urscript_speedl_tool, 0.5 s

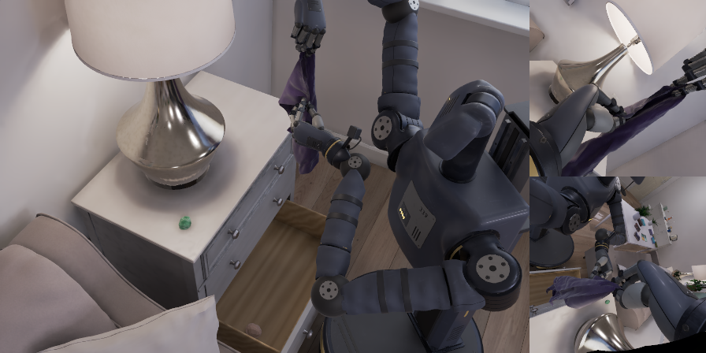R 99 814 1133, -30 95 0, 26 8 -96, 0, tips 19 51 120, 28 57 126, 5 40 119, -10 42 56, -22 42 51. L 108 949 1082, -7 -9 99, 100 6 7, 0, tips 14 -39 125, 24 -48 125, 7 -50 126, -10 -43 56, -22 -42 51. Camera 2007, 1 75 66, 100 -1 0

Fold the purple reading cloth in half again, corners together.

speedl(in_tool([0.006, -0.076, -0.001, -0.09, 0.17, 0.51]), a=5) # right
rq_move(255) # right
set_thumb([0.000, 0.000, 0.000]) # right
set_index([0.000, 0.000, 0.000]) # right
set_middle([0.000, 0.000, 0.000]) # right
set_ring([0.000, 0.000, 0.000]) # right
set_little([0.000, 0.000, 0.000]) # right
speedl(in_tool([0.028, -0.007, 0.028, -0.14, -0.06, -0.01]), a=5) # left
rq_move(255) # left
set_thumb([0.000, 0.000, 0.000]) # left
set_index([0.000, 0.000, 0.000]) # left
set_middle([0.000, 0.000, 0.000]) # left
set_ring([0.000, 0.000, 0.000]) # left
set_little([0.000, 0.000, 0.000]) # left
